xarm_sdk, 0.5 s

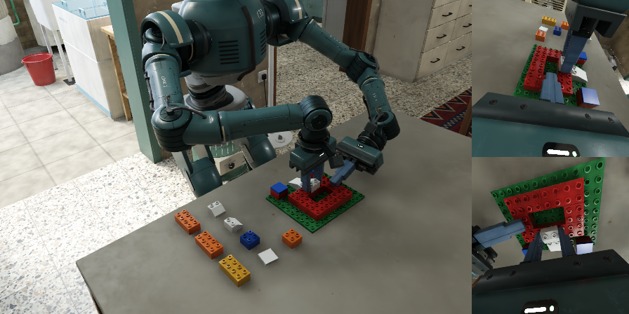R 485 -97 45, -5 12 -99, -2 -99 -12, 30. L 516 -43 40, -1 -91 -41, -100 1 -1, 0. Base. Camera 952 -687 626, -66 50 -56, 63 78 -4
right.set_servo_cartesian([485.1, -96.9, 45.3, -173.2, 3.2, -0.8])
right.set_gripper_position(235)
left.set_servo_cartesian([515.7, -42.6, 39.9, -178.8, -65.9, -91.9])
left.set_gripper_position(0)
base.move(0.0, 0.0, 0.0)

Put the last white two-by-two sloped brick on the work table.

right.set_servo_cartesian([486.3, -98.0, 55.2, -170.0, 6.9, -0.5])
right.set_gripper_position(11)
left.set_servo_cartesian([515.5, -41.5, 31.1, -179.4, -64.9, -91.2])
